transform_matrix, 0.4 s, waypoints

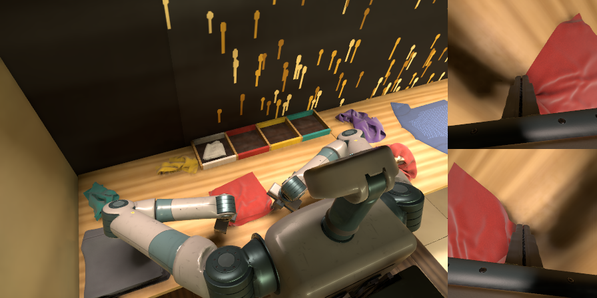R 405 -117 22, 31 -1 -95, -80 -54 -25, 2. L 417 119 19, 26 -8 -96, 76 -60 26, 2. Base. Camera -118 326 1097, 63 -25 -73, -37 -93 -1
right matrix: 0.511 -0.803 0.307 0.405 -0.841 -0.541 -0.015 -0.117 0.178 -0.250 -0.952 0.022; gripper: 0.002
left matrix: 0.600 0.757 0.257 0.417 0.795 -0.601 -0.085 0.119 0.091 0.255 -0.963 0.019; gripper: 0.002
base: 0.000 0.000 0.000

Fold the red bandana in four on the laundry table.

right matrix: 0.512 -0.803 0.306 0.404 -0.840 -0.542 -0.016 -0.119 0.178 -0.249 -0.952 0.021; gripper: 0.000
left matrix: 0.601 0.757 0.256 0.416 0.794 -0.602 -0.082 0.119 0.092 0.253 -0.963 0.018; gripper: 0.005
